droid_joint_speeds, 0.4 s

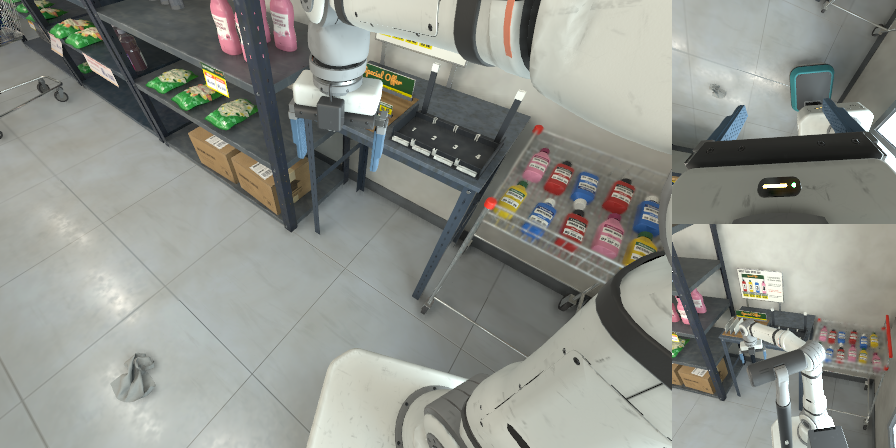R joints -41 0 102 0 78 42, 365 269 1237, 0 0 -100, 0 -100 0, 110. Torso joints 530. Base. Camera -4 170 1554, 59 16 -79, 27 -96 0

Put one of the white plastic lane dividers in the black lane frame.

[0.00, 0.00, 0.00, 0.00, 0.00, 0.00, 0.00, 0.000, 0.082, -0.001, 0.019]
